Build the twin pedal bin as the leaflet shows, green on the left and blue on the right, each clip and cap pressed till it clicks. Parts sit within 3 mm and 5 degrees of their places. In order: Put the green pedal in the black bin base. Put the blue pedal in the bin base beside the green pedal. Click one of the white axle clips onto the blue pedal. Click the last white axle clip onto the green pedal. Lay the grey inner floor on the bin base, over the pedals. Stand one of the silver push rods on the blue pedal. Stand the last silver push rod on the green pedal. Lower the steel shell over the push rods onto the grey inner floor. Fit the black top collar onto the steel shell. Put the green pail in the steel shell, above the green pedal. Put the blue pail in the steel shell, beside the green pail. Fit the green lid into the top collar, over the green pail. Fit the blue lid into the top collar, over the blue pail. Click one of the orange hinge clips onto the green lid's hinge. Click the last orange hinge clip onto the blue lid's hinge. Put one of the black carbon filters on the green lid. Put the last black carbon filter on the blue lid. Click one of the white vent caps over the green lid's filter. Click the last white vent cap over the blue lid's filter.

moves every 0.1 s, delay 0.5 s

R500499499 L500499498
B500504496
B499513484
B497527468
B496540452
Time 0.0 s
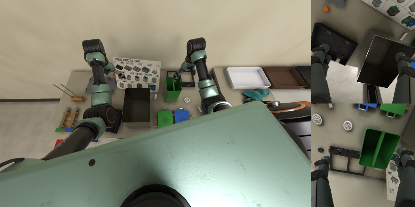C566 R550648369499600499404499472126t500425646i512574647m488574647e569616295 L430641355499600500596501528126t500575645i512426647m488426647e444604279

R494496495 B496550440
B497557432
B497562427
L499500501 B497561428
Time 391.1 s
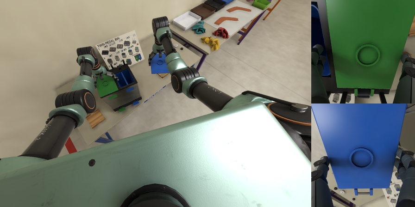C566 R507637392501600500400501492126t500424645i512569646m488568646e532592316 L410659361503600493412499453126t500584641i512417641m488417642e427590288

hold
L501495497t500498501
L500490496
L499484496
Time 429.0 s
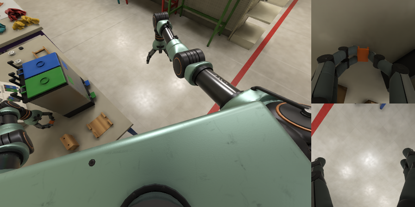C566 R507636394499599487400498492126t500416640i512582642m488583641e532577325 L319677294500600500521500598017t500517645i512483646m488483646e381593249

R502477498e500475501 L502476499e500477502
R502478497e500475501 L502477498e500477503
R502477497e500474501 L502477498e500476504
R502478498e500474501 L502477499e500476504
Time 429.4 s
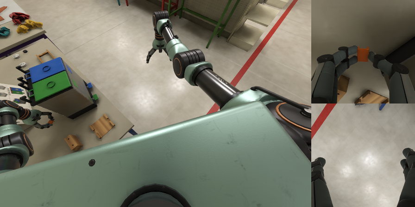C566 R506635394499599487400498492126t500416640i512582642m488583641e532577325 L319677294500600500521500598017t500517645i512483646m488483646e381593248

R502477498e500474502 L502475499e500477503
R502477498e500474501 L502476499e500477503
R502478498e500475501 L502477498e500477503
R502478498e499474501 L502477499e501477503
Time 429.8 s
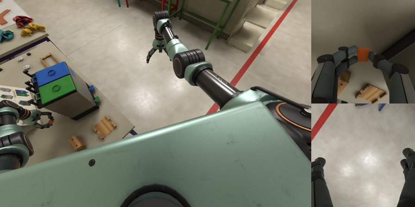C566 R507635394499599487400498492126t500416640i512582642m488583641e532578325 L319677294500600500521500598017t500517645i512483646m488483646e381594248

R502478498e499475501 L502478498e501478503
R502478498e499475501 L502477499e501478503
R502479497e499476501 L502478499e501478503
R502481497e499475501 L502480499e501477505
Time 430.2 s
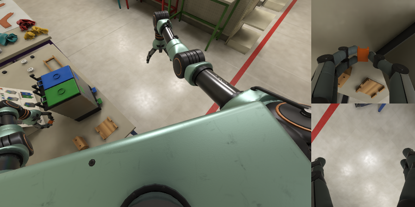C566 R507635394499599487400498492126t500416640i512582642m488583641e532578324 L319676294500600500521500598017t500517645i512483646m488483646e381594248

R501485498e499474502 L503484498e501474510
R501490498e499481502 L503489498e501481509
hold
L502498499
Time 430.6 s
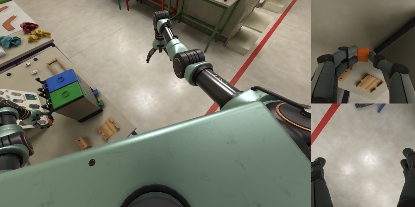C566 R507635394499599487400498492126t500416640i512582642m488583641e532578325 L319676294500600500521500598017t500517645i512483646m488483646e381594248

hold
R502498498
hold
L503495499
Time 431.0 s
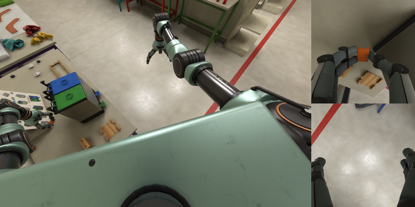C566 R506637394499599487400498492126t500416640i512582642m488583641e532577325 L319679294500600500521500598017t500517645i512483646m488483646e381592250

L503490499500502500500
L502484500500504500500
L502476501500506500500
L502469503500507501500
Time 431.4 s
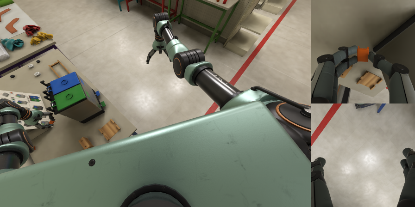C566 R506637394499599487400498492126t500416640i512582642m488583641e532577324 L319678294500600500521500598017t500517645i512483646m488483646e381592250

L501465504500510501500
L501465505500512500500
L501468508500515499500
L501471511500517500500
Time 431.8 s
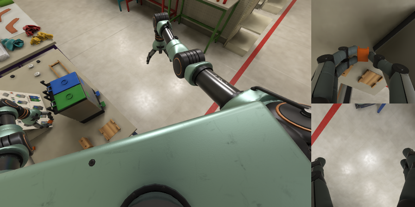C566 R506637394499599487400498492126t500416640i512582642m488583641e532577324 L319674295500600500525500597017t500517645i512483646m488483646e381593247

L501476512500518500500
L502481511500518500500
L503484512500517500500
L504485514500517500500
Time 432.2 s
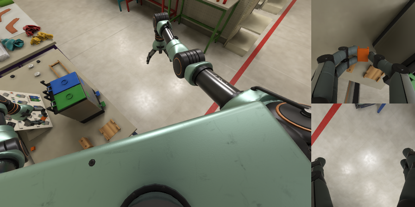C566 R507637394499599487400498492126t500416640i512582642m488583641e532577325 L319661297499600500539501592017t500517645i512483646m488483646e379593243

L506486517500518500500
L511489519500517500500
L518495522500513500500
L521500522500508500500
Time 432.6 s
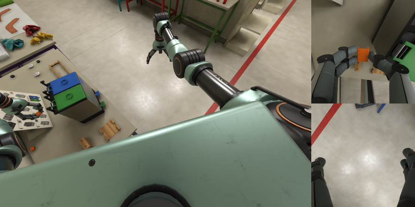C566 R507637394499599487400498492126t500416640i512582642m488583641e532577324 L319653302499600500562501579017t500517645i512483646m488483646e378590246

L521503519500504500500
L518504513500502500500
L514503508
L509502504
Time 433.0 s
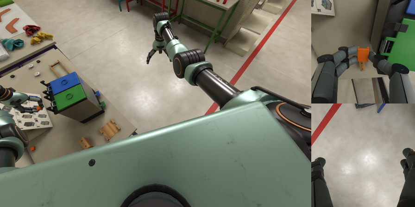C566 R507637394499599487400498492126t500416640i512582642m488583641e532577324 L323648311499600500580501560017t500517645i512483646m488483646e380587255

L505500501
hold
hold
L502499499501501500500
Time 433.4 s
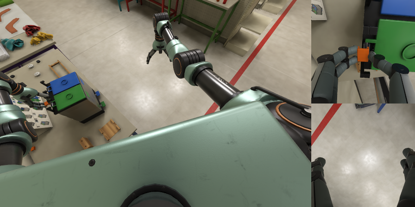C566 R506637394499599487400498492126t500416640i512582642m488583641e532577324 L329650317499600500582501557017t500517645i512483646m488483646e383589258

L502501499
L501501498500502501500
L502501498
L502501498500502500500
L502501498
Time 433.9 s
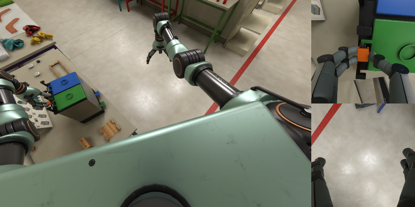C566 R506637394499599487400498492126t500416640i512582642m488583641e532577324 L330651319499600500582501557017t500517645i512483646m488483646e384589259

hold
L502499498
hold
hold
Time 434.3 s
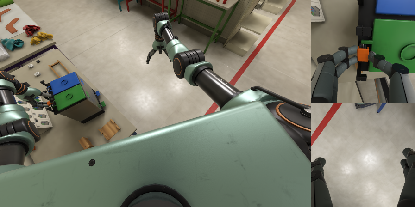C566 R506637394499599487400498492126t500416640i512582642m488583641e532577324 L330652319499600500584501555017t500517645i512483646m488483646e384590258

hold
hold
L501498498
hold
L502499498
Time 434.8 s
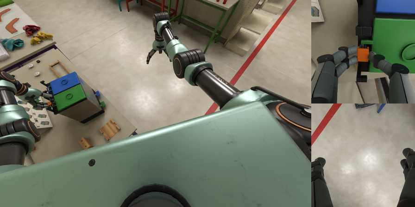C566 R506637394499599487400498492126t500416640i512582642m488583641e532577324 L330653318499600500584501554017t500517645i512483646m488483646e384590258

L502500498
L502501498
hold
L502500499
L502500499
L502500499t500486494m500514494
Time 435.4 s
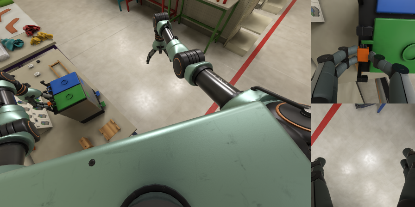C566 R506637394499599487400498492126t500416640i512582642m488583641e532577324 L330653318499600500584501554017t500517645i512483646m488483646e384590258

L502500498
L502500498
hold
hold
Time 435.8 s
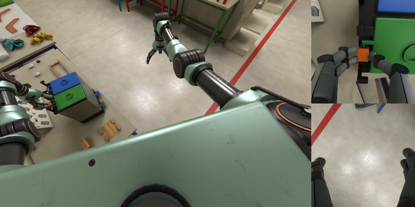C566 R506637394499599487400498492126t500416640i512582642m488583641e532577324 L330654318499600500584500554017t500517645i512483646m488483646e384590258

hold
hold
hold
hold
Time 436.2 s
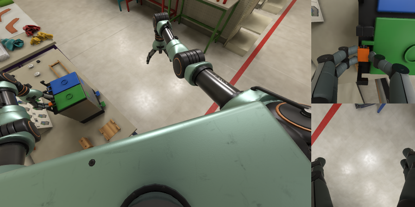C566 R506637394499599487400498492126t500416640i512582642m488583641e532577324 L330654318499600500584501554017t500517645i512483646m488484646e385590258

hold
L502499499
hold
L502499499
hold
L502500498
hold
L502501499
hold
L501502498
L501502498
L501502499
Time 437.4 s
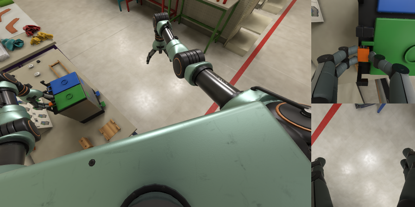C566 R506637394499599487400498492126t500416640i512582642m488583641e532577324 L330655318499600500584500554017t500517645i512483646m488484646e384590259

L502503499
hold
L501503499
L501504499
hold
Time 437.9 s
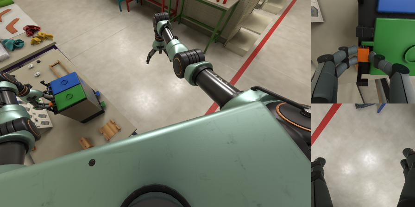C566 R506637394499599487400498492126t500416640i512582642m488583641e532577325 L329655318499600501584500554017t500517644i512483646m488484646e384589260

L501499499500500500500
hold
hold
hold
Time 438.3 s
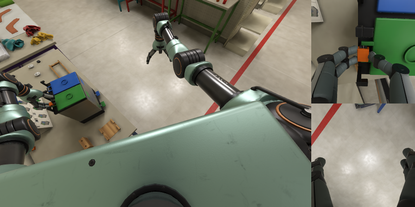C566 R506637394499599487400498492126t500416640i512582642m488583641e532577325 L329655319500600501584500554017t500517644i512483646m488483646e384589260

hold
hold
Lt500484494i500514495m500515495
L501500499t500480492i500517493m500518493
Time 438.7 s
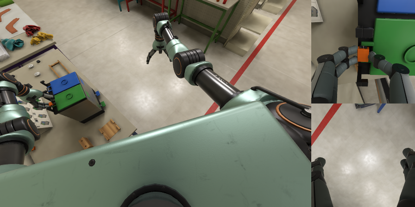C566 R506637394499599487400498492126t500416640i512582642m488583641e532577325 L330655319500600500584500554017t500517644i512483646m488483646e385589260

L501501499
Li500517493
L501502499t500480491
hold
L501503499
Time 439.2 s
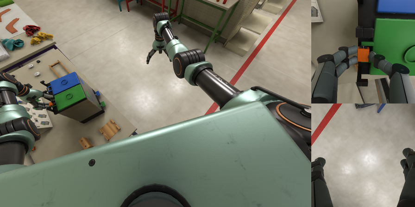C566 R506637394499599487400498492126t500416640i512582642m488583641e532577325 L330655318500600501584500554017t500517644i512483646m488484646e384589259

hold
L501504499
L501505499
hold
L501506499
hold
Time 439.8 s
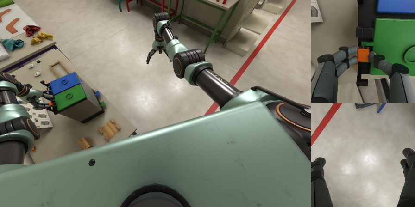C566 R506637394499599487400498492126t500416640i512582642m488583641e531577325 L329655319500600501584500554016t500517644i512483646m488484646e384589260

L501507499
hold
L501508499
hold
L501509499
hold
